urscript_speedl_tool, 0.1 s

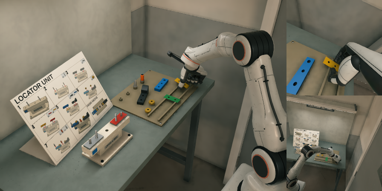R 217 880 1320, -24 97 11, 57 4 82, 14, tips 24 41 155, 25 90 156, 9 62 105, -14 57 94, -30 55 84. Camera 882, 0 58 81, 100 0 0

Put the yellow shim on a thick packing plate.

speedl(in_tool([0.000, 0.000, 0.000, 0.00, 0.00, 0.00]), a=5)
rq_move(234)
set_thumb([0.000, 0.000, 0.000])
set_index([0.009, -0.020, -0.007])
set_middle([0.000, 0.000, -0.011])
set_ring([0.001, 0.005, -0.020])
set_little([-0.002, 0.005, -0.010])
